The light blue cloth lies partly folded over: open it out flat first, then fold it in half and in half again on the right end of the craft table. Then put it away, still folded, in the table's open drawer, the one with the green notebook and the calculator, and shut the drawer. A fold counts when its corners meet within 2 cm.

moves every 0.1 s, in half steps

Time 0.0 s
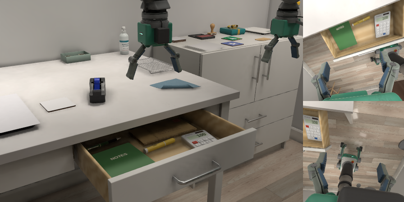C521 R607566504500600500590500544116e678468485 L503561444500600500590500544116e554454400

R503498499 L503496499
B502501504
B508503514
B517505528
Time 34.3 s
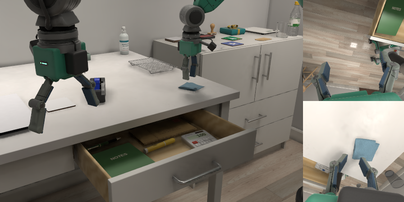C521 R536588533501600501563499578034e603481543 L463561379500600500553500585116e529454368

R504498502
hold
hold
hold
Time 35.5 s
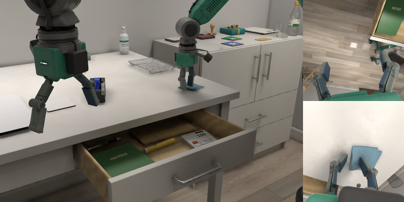C521 R535599537503600504564495577034e596487542 L463561379500600500553500585116e530454368

R503514499
R502508501500500500491
R504506505501500498500
R507506508503500499482
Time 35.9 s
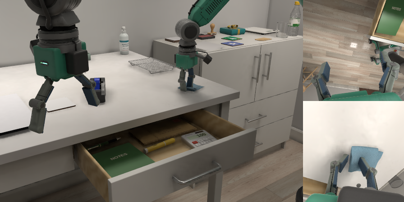C521 R535600537504600504564494577020e595488541 L463561378500600500553500585116e530454368

R512508511504500497500e496510503
R512506511505500496491e495510502
R514508512505500494500
R511506510507500495495
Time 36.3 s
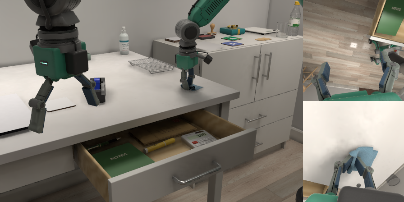C521 R536600538506599508563490577005e595488541 L463560379500600500553500585116e530454368

R512508511508500493500
R512508511507500495500
R511508510505500496500
hold
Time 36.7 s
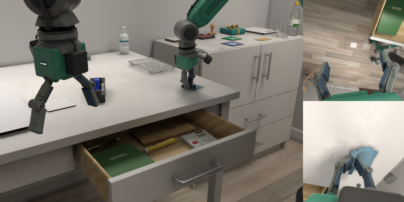C521 R536600539509599512563485576004e593488539 L463561378500600500553500585116e530454368

hold
R510502507
R512496508500500500500
R512484508496500503500
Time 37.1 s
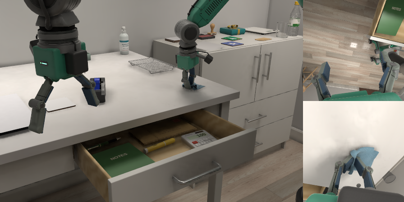C521 R538600540509599511563485576004e594488539 L463561379500600500553500585116e530454368

R510470507
R507458504496500503500
R505450498
R503446490504500497500
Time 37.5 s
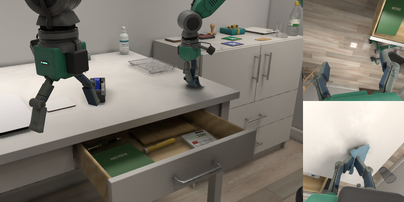C521 R539592541507599509563488577004e599483541 L463560379500600500553500585116e530454368

R499448479507500495500e499478477
R495456461507502495500e487484468
R492466446505506494500e476488458
R486480427505508496500e469494452
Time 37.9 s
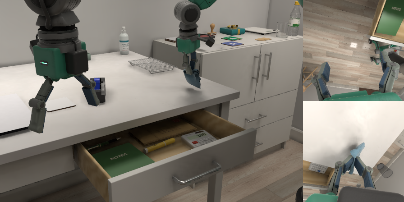C521 R537583531512598515565481574004e598477533 L463560379500600500553500585116e529454367

R482492417501510498500
R482498409500510500500
R482500409500510500500
R483500408500510500500
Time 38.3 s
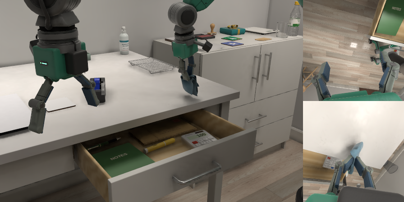C521 R532583511514598515570480568004e590476521 L463561379500600500553500585116e529454368

R482500409497510501500e469514452
R480500408497510501500e469518455
R482502409499510502500e469520448
R482502409500510500500e470520444
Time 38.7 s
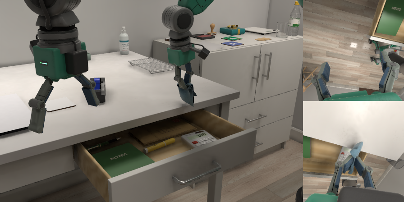C521 R527583490515598513575480563004e584479509 L463561379500600500553500585116e530454368

R483500408500510500500e469528455
R480500408499510502500e470540475
R481500411499512502500e468552488
R483500419497510501500e469554491
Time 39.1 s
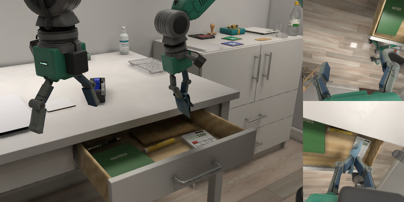C521 R523584470516598512580480557004e578486502 L463561379500600500553500585116e530454368

R487500430499508502500e472550485
R491500448500506500500e480538483
R494498468500504500500e486528488
R499498484e491518495
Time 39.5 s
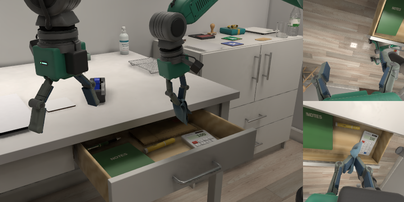C521 R520584461517598511582480554004e574493499 L463561379500600500553500585116e530454368

hold
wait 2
R502496501
hold
R504500502
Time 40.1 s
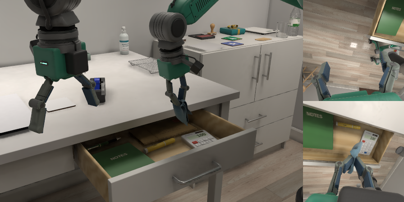C521 R520584460517598511582480554004e574494499 L463561379500600500553500585116e530454368

R504512502501500498500e489528503
R504528502503500495500e483546502
R504550502505500491500e479564498
R506564501507500490500e473582495
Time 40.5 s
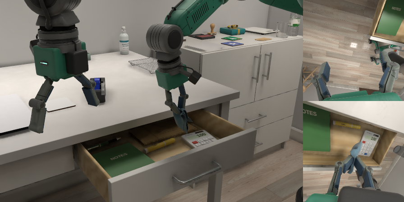C521 R520593460522597514581474553004e571502500 L463561379500600500553500585116e530454368

R506570501508500488500e476594494
R505572503508500488500e479600489
R505574503510500489500e486594479
R504570500507500490500e491586473
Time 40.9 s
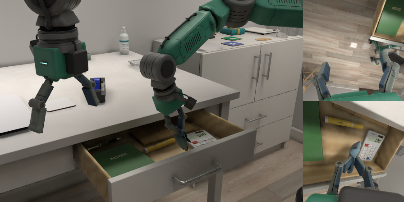C521 R521608461530594519578465551004e566522498 L463561379500600500553500585116e530453368

R501562498506500492500e496592478 Le493506501
R497552496505500496500e500602482
R494540495e506602485
R494526495e509580487
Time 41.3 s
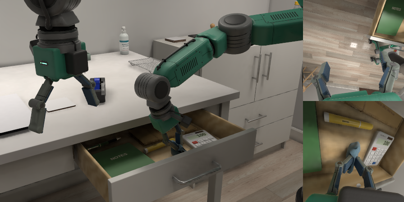C521 R520620459534591522577460550004e567542495 L463561379500600500553500585116e530454368

R498510499502500501500e506542485
R502500501
hold
hold
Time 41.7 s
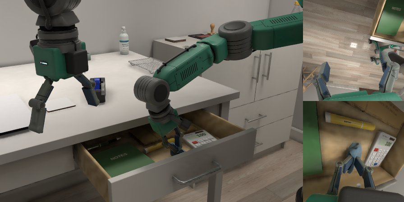C521 R519622459534591522577459550004e567547495 L463561379500600500553500585116e530454368

R502490501
R502482501
R503472499
R503466499
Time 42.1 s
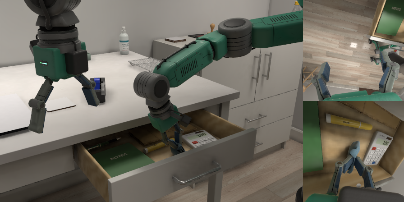C521 R519618459534591522577459550004e567545495 L463561379500600500553500585116e530454368

R507466504
R515468510
R522476514
R527486517
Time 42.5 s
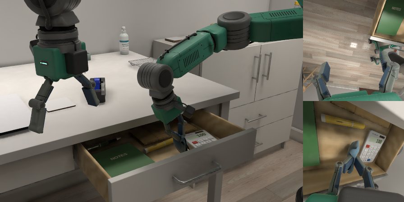C521 R522612461534592522577460550004e567541501 L463561379500600500553500585116e530454368

R526492516e506504528
R520496510
R512498504
hold
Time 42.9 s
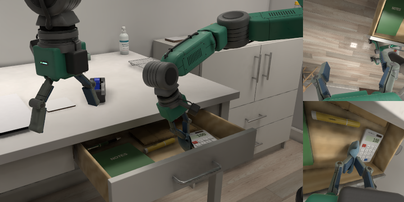C521 R525612463534591522577459550004e568541506 L463561379500600500553500585116e530454368

hold
hold
R498502499
R493508496
R488514492
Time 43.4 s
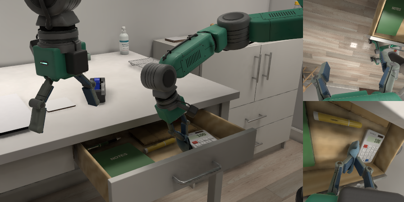C521 R524613462534591522577459550004e568541505 L463561379500600500553500585116e530454368

R484516487
R481516485499500502500
R481516485497500505500
R481518488496500507500
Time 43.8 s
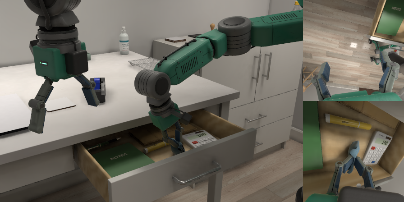C521 R519617459533592521577460550004e567544497 L463561379500600500553500585116e530454368

R481520488495500509500
R484522487492500512500
R486522488490500515500
R487524491489500517500
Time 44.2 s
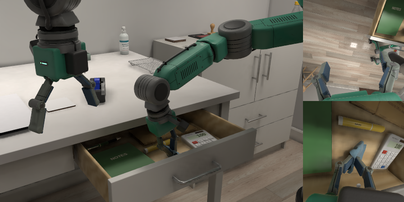C521 R515623456526595516580469552004e567547496 L463561379500600500553500585116e530454368

R489524494489500517500e505520516
R494520495491500513500
R497514496494500511500
R500506500
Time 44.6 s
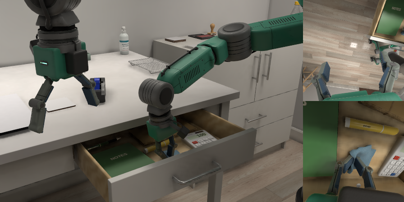C521 R513628455516598511582481553004e568549500 L463561379500600500553500585116e530453368

hold
hold
R504496500498500499522
hold
hold
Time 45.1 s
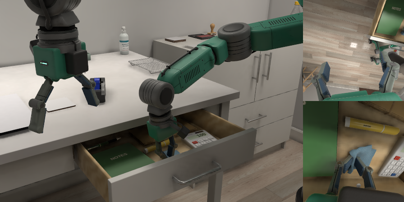C521 R513628455516598510582481554004e568549500 L463561379500600500553500585116e530453368

hold
hold
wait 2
R502490501499500502500
R500484500498500504504
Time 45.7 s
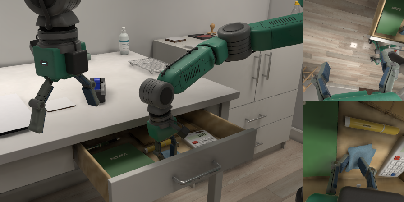C521 R513628455516598510582481554026e568549500 L463561379500600500553500585116e530453368

R500472500497500505500
R502460501496500507511
R504450502494500511500
R504446502492500512503e503476538
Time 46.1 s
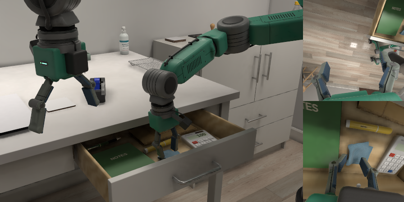C521 R512622455511599507583486554037e568543507 L463561379500600500553500585116e530453368

R504454500492500512500e505482534
R504468500494500508500e502488519
R502482501e502496505
hold
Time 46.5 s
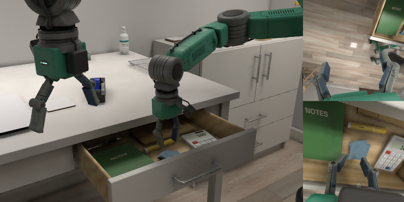C521 R513613455504600502584495555040e569540513 L463560379500600500553500585116e530454368

hold
hold
R504502505499496502488
R503510511499488502500
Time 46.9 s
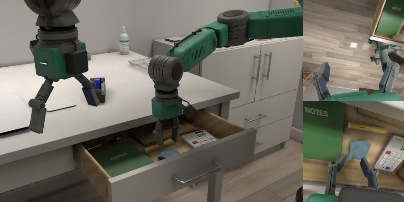C521 R513614455504600502583496556040e569540513 L463561379500600500553500585116e530454368

R502520517498482504500
R502524522498478504500
R504526522498476504500
R504526522498478504500
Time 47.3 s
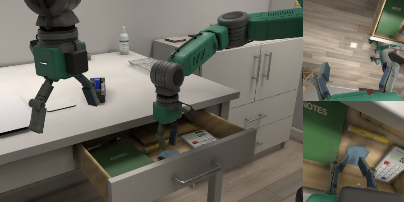C521 R513620460502600501573498568028e571542516 L463561379500600500553500585116e530454368

R504522518496482503500e509524514
R502516513496486503500
R503514506499492502500
R504516500
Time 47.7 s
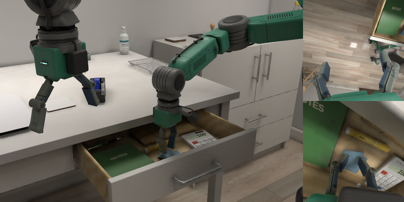C521 R513624462500600499566500576028e572546519 L463561379500600500553500585116e530454368

R505514498500504500500
R507510499500506500500
R510508498500508500500
R510506498500506500500
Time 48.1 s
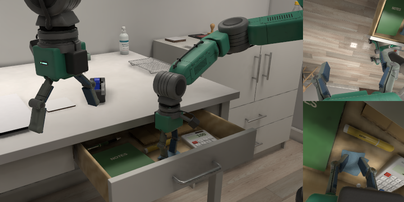C521 R514628462500600500568500573028e572547519 L463561379500600500553500585116e530454368

R507506499499506502500
R505506498
R505506498500502500500
R504506500
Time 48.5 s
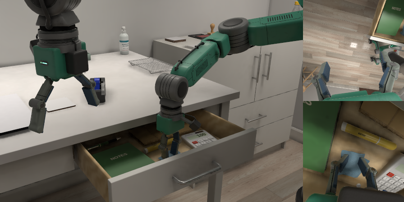C521 R515629462499600499570501571028e573548519 L463561379500600500553500585116e530454368

R504498500
R504488500
R504474502
R503462499e497488501
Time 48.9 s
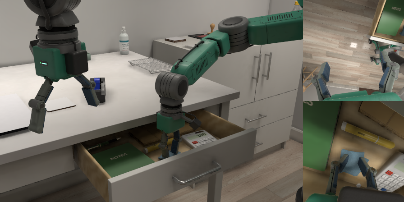C521 R515627462500600499571501571028e572546519 L463561379500600500553500585116e530454368

R505450487500504500500e494482495
R508444477500510500500e490476488
R508448472500510500500e491476486
R509460473500510500500e492486485
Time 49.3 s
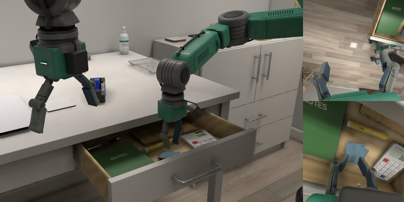C521 R516616457500600499574501567028e571541519 L463561379500600500553500585116e530454368

R507476483
hold
hold
hold
hold
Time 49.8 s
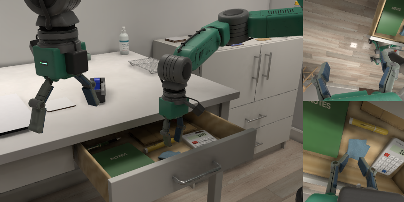C521 R516614455500600500576501565028e571540518 L463561379500600500553500585116e530454368

hold
R507504517502498501512
R511512535506496501500
R514518552508494502500
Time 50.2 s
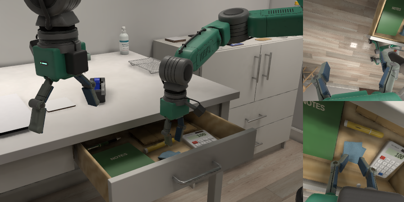C521 R517616460499600503575499567028e572540520 L463561379500600500553500585116e530454368

R515520557510494503500e512504529
R515524553508494502500e513510527
R513528540505496503500e510514519
R507526522504498502500
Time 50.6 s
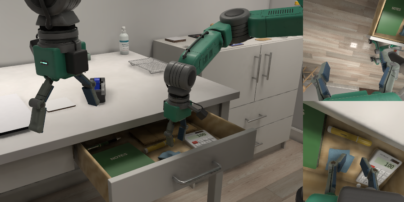C521 R520622471497600508572497569040e575541527 L463560379500600500553500585116e530454368

R503524506
R503520499
R504514497
R506508497
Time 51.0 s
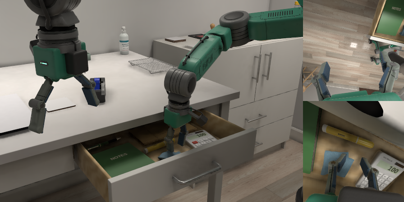C521 R520626470497600508572496569040e575543526 L463561379500600500553500585116e530454368

R509506496
R510506494
R509504491
R508504493
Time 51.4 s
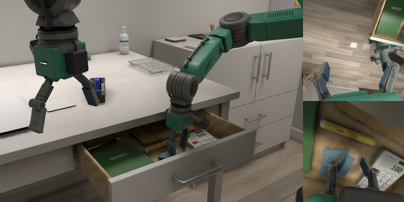C521 R522628469497600508572496569040e575544526 L463561379500600500553500585116e530454368

R507504495
R506506497
R505508498
R504500500e498510495
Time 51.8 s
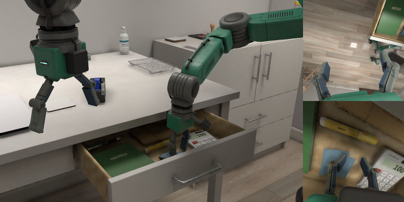C521 R522629468497600508572497569039e574544525 L463561379500600500553500585116e530454368

R506488501e500502500
R504478502e498496499
R500470500
R499462493
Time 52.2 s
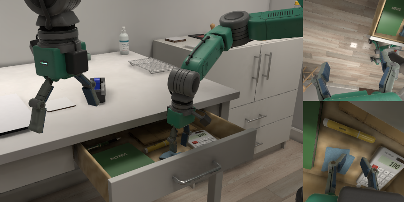C521 R522625468497600508572497569040e575543526 L463561379500600500553500585116e530454368

R496454482496502498500
R489454465492506498500
R485460456490508497500e491502475
R487468460490506497500e491506475
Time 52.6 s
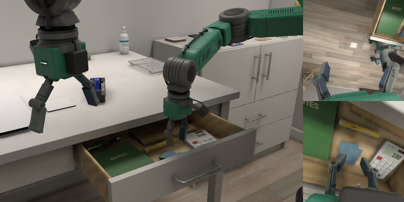C521 R520617461499600503574499567040e573540523 L463560379500600500553500585116e530454368

R491476470492504498500
R495486484
R502494496
hold
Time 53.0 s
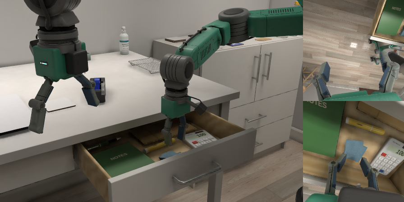C521 R518614457500600500576500565040e572540520 L463561379500600500553500585116e530454368

hold
hold
hold
R503498504500512500500
R503500506500524500503
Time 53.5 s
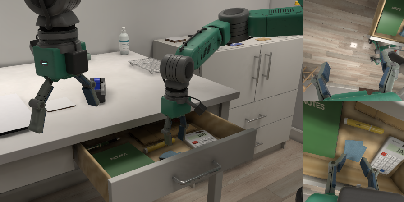C521 R518614458500600500580500561040e572539521 L463561379500600500553500585116e530454368

R503502511502538501500e503506504
R505502516503552504506e502506505
R506504519503560504500e502504505
R506504519504564502504e505508507
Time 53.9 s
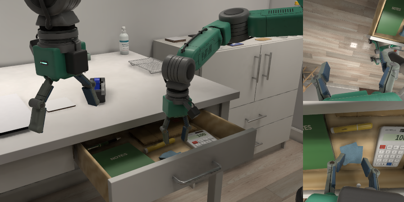C521 R519615461498600502597501525048e573540523 L463560379500600500553500585116e530454368

R507504517502564501500
R507504517502564501500
R506504519504564502500e503504504
R506504519504560502505e503510504
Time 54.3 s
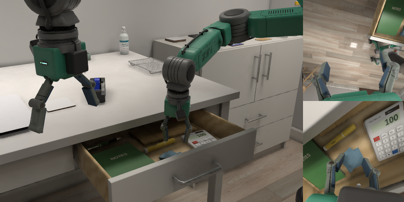C521 R520617465499600505597502476052e574541525 L463561379500600500553500585116e530454368

R505504512501542503500
R503500506501524503500
R504500505502516501500
R504500505502514501500e498510495
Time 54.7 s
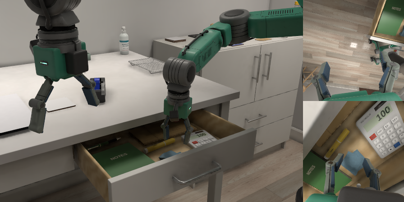C521 R520618466499600506591503459054e574541526 L463561379500600500553500585116e530454368

R503500499500510500500e505534498
R501498485499506502500e519602490
R502500496499512502500e540666476
R505514521503522499500e545644474
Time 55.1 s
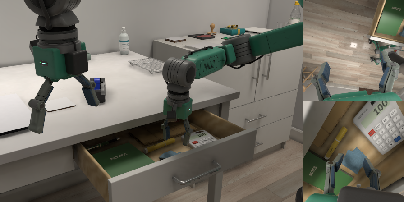C521 R520618465499600505588503452054e579562524 L463561379500600500553500585116e530454368

R508530524503522499500e528578481
R504530509502512501500
R502522501502504501500
R503512499
